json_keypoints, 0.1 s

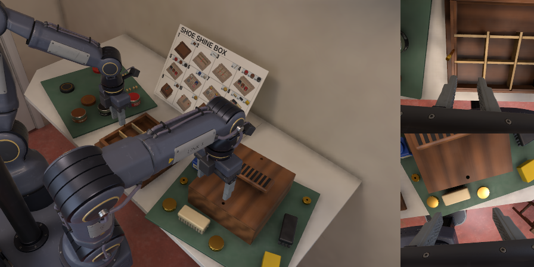R 332 -333 1124, 0 0 -100, -10 -100 0, 80. L 380 114 1019, 0 -1 -100, -9 -100 1, 32. Base. Camera -108 -627 1825, 55 44 -71, 66 -75 5
{"right": {"points": [332.7, -333.7, 1243.8, 337.3, -283.5, 1124.0, 327.5, -383.0, 1123.6]}, "left": {"points": [380.0, 115.0, 1139.1, 377.9, 88.3, 1019.2, 382.8, 140.3, 1019.0]}, "base": [0.0, 0.0, 0.000]}

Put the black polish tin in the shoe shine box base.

{"right": {"points": [332.8, -333.6, 1243.8, 337.5, -283.5, 1123.9, 327.7, -383.0, 1123.7]}, "left": {"points": [395.3, 158.4, 1159.2, 388.8, 116.4, 1039.2, 402.2, 200.3, 1039.2]}, "base": [0.0, -0.1, 0.000]}
